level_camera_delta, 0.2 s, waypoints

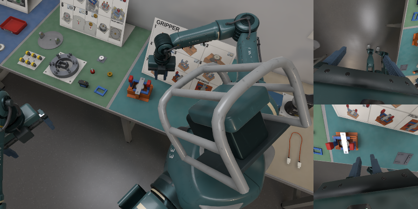R 54 850 613, 1 100 0, 100 -1 -2, 27. L -332 654 238, 1 100 -1, 69 0 73, 110. Base. Camera 1040, 4 87 48, 100 -4 0

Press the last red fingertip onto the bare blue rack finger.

done
